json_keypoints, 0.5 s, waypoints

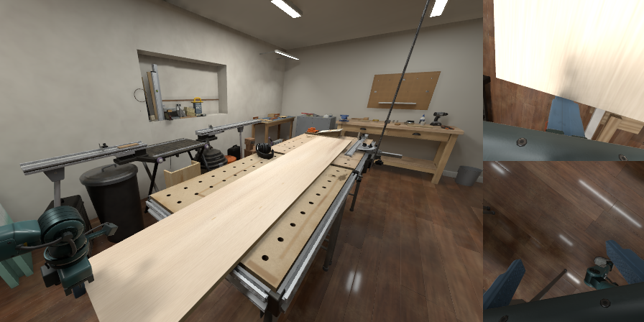R 281 -441 189, 20 -19 -96, -92 -36 -12, 110. L 338 469 7, 1 18 -98, -46 -87 -17, 0. Base. Head 11 20. Camera 117 20 458, 92 18 -34, 19 -98 0
{"right": {"points": [256.4, -417.4, 303.9, 340.7, -417.2, 196.6, 220.5, -464.3, 180.8]}, "left": {"points": [337.0, 447.0, 124.5, 333.8, 460.3, 4.8, 343.1, 477.7, 8.2]}, "base": [0.0, 0.0, 0.000], "head": [0.194, 0.355]}

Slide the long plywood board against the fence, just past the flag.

{"right": {"points": [259.2, -419.1, 302.3, 343.2, -418.8, 194.7, 223.0, -465.8, 179.2]}, "left": {"points": [353.2, 434.7, 127.7, 353.4, 446.8, 7.9, 362.8, 464.2, 11.4]}}
